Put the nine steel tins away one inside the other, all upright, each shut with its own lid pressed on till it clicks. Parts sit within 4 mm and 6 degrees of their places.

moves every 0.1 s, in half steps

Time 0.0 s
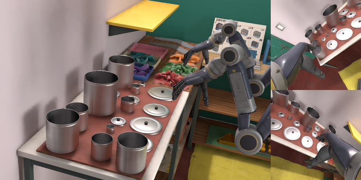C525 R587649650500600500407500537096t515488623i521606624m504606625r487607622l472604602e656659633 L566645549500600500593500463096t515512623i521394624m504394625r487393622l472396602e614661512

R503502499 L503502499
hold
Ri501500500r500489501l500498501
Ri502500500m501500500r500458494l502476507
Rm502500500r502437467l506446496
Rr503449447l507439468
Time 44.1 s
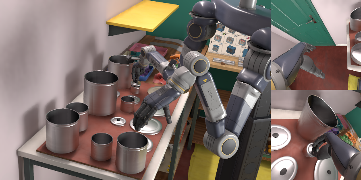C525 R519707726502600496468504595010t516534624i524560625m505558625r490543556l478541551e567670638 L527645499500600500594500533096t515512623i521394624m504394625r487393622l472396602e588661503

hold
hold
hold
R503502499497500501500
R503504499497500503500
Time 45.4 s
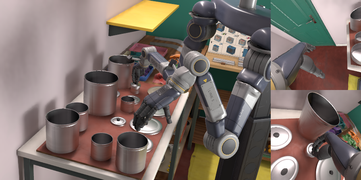C525 R519709726500600493468507595010t515534624i523560625m505558625r490543556l478541551e567670638 L527645499500600500594500533096t515512623i521394624m504394625r487393622l472396602e588661503

R503506497
hold
hold
hold
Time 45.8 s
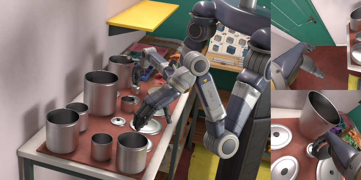C525 R519710726500600493468507595010t515534624i523560625m505558625r490543556l478541551e567670638 L527645499500600500594500533096t515512623i521394624m504394625r487393622l472396602e588661503

R503502499
R502504501
R503506499
R503504499
R503506499
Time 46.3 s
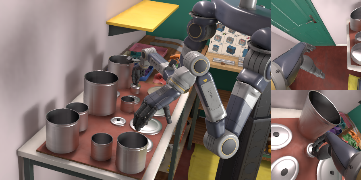C525 R519710726500600493468506595010t515534624i523560625m505558625r490543556l478541551e567670638 L527645499500600500594500533096t515512623i521394624m504394625r487393622l472396602e588661503

R503508499
hold
R503510497
R503512497
R503514497m501495498
R503516497
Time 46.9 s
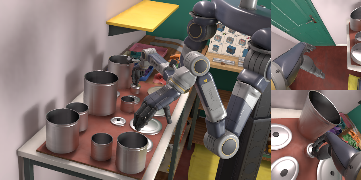C525 R519711726500600494468506595010t515533624i523559625m506558625r490543556l478541551e567670638 L527645499500600500594500533096t515512623i521394624m504394625r487393622l472396602e588661503

R503516497
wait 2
R503510497
R503506497i499495498m500497499
R503502497
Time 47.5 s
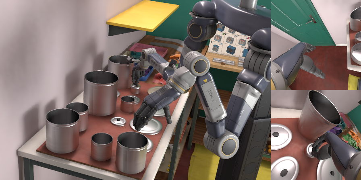C525 R519711726500600493468506595010t515533624i523559625m506558625r490543556l478541551e567670638 L527645499500600500594500533096t515512623i521394624m504394625r487393622l472396602e588661503

R503498497e504500506
R503494497
R503492499
R503488499i499493498m500494498
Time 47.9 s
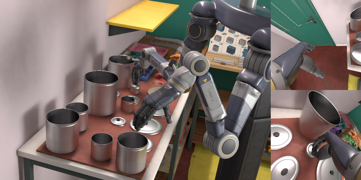C525 R519710726500600493468507595010t515534624i523560625m506559625r490543556l478541551e568670639 L527644499500600500594500533096t515512623i521394624m504394625r487393622l472396602e588661503

R503486499
R503484499
R502486501
R503492499
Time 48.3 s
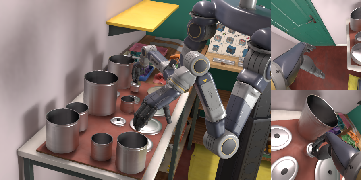C525 R519707726500600493468507595010t515534624i524559625m507559626r490543556l478541551e568670639 L527644499500600500594500533096t515512623i521394624m504394625r487393622l472396602e588661503

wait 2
R503500499
R503498499
R503490492
R502480484501500498500
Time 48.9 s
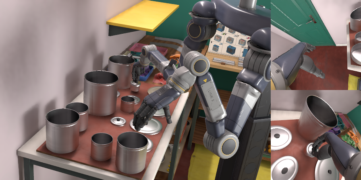C525 R519706726500600493468507595010t515534624i524560625m507559626r490543556l478541551e568670639 L527644499500600500594500533096t515512623i521394624m504394625r487393622l472396602e588661503

R501470473
R501462462499500497500
R501460445499500497500
R501460432
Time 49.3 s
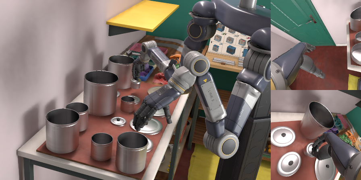C525 R519698717502600493469507595010t515534624i524559625m507559626r490543556l478541551e570671636 L527645499500600500594500533096t515512623i521394624m504394625r487393622l472396602e588661503

R501464426499500497500
R500470423499500497500t502513496m499494497
R496478422499500497500
R494482421
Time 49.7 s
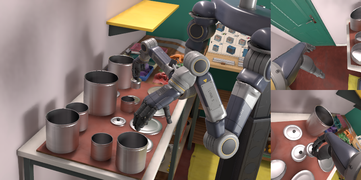C525 R518691701503600493469508595010t515534624i524560625m506559625r490543556l478541551e576672630 L527645499500600500594500533096t515512623i521394624m504394625r487393622l472396602e588661503

R489488419
R482496419
R478502420
R476504424
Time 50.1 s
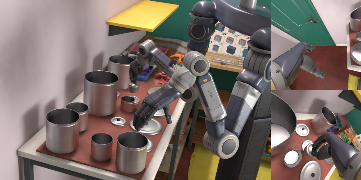C525 R514690684504600493469508595010t515534624i524560625m506558625r490543556l478541551e582672627 L527645499500600500594500533096t515512623i521394624m504394625r487393622l472396602e588661503

R478506432
R482506445
R488506457
R492506469
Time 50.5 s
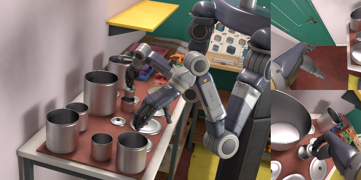C525 R509691672504600493469508595010t515534624i524560625m506558625r490543556l478541551e584672627 L527645499500600500594500533096t515512623i521394624m504394625r487393622l472396602e588661503

R495504483
hold
hold
hold
R504504499
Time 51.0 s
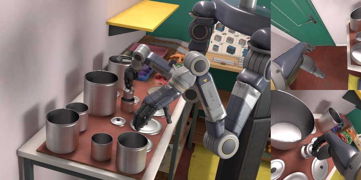C525 R508692670504600492469508595010t515534624i524560625m506558625r490543556l478541551e584672627 L527645499500600500594500533096t515512623i521394624m504394625r487393622l472396602e588661503

R504508499
R503512499
R503514499
R503518497499500502500
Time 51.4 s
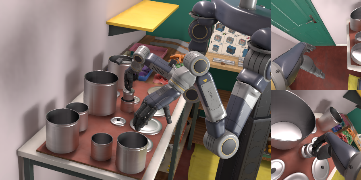C525 R509694670504600492469508595010t515534624i524560625m506558625r490543556l478541551e585672627 L527645499500600500594500533096t515512623i521394624m504394625r487393622l472396602e588661503

R505522498
R503522499
R503522499
R503524499499500502500
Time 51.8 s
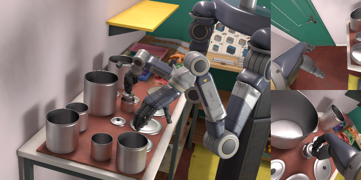C525 R509699669503600492469509595010t515534624i524560625m506558625r490543556l478541551e587672626 L527645499500600500594500533096t515512623i521394624m504394625r487393622l472396602e588661503

R503524499
R503522499
R503522499
R504522499
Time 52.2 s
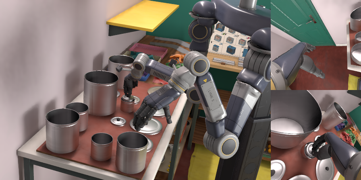C525 R509704669503600492469509595010t515534624i524560625m506558625r490543556l478541551e589672625 L527645499500600500594500533096t515512623i521394624m504394625r487393622l472396602e588661503

R504522499
R503520499
R503516499
R503512499
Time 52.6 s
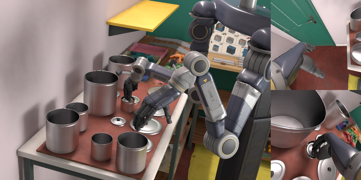C525 R509708669503600492469509595010t515534624i524560625m506558625r490543556l478541551e590672625 L527645499500600500594500533096t515512623i521394624m504394625r487393622l472396602e588661503

R503508499
R503504499
R503502499
hold
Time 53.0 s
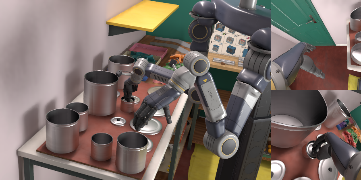C525 R509709670502600492469509595010t515534624i524560625m506558625r490543556l478541551e591671625 L527645499500600500594500533096t515512623i521394624m504394625r487393622l472396602e588661503

hold
R503502499
R503504499m500496498
R503504499
R503504499
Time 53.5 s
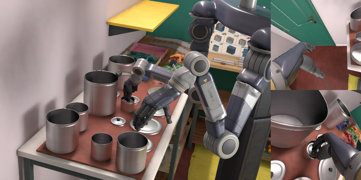C525 R509710670502600492469509595010t515534624i524560625m506558625r490543556l478541551e591671625 L527645499500600500594500533096t515512623i521394624m504394625r487393622l472396602e588661503

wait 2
Rt500507498i499496499m500498499
R503502499t500501500i500499500m500499500
Rt500498500i500502500m500502500
R503500499t500497500i500503500m500503500
R503496499t500497500i500505500m500505500
R503492499t500495500i500507500m500508500r500499502l500499501
